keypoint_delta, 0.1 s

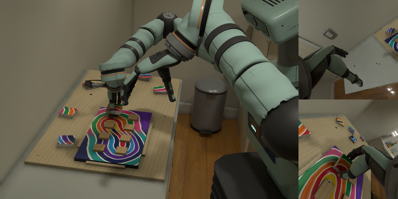R -84 644 1180, 0 100 0, 13 0 99, 45, tips 13 8 104, 18 66 105, 3 66 105. L 20 369 724, 0 100 0, 99 0 14, 81, tips 13 10 103, 18 -89 104, 3 -90 105. Base. Camera 1565, 3 46 89, 100 -6 0

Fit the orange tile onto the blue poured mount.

R501505501501499513498500483t502525496i500485498m501492499 L501500501499500500499499500 B500500500
